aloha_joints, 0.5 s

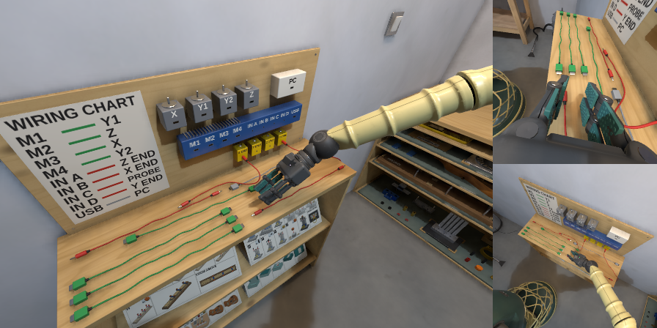R joints 129 60 26 119 -14 -25 94, 642 -216 872, 17 78 -61, 97 -25 -5, 32. Torso joints 580. Camera 278 96 1387, 64 -43 -64, -55 -84 1
[2.259, 1.050, 0.453, 2.078, -0.249, -0.438, 1.635, 0.29, 0.580]

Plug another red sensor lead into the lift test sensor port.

[1.937, 1.141, 0.733, 1.969, -0.014, -0.699, 1.194, 0.29, 0.576]
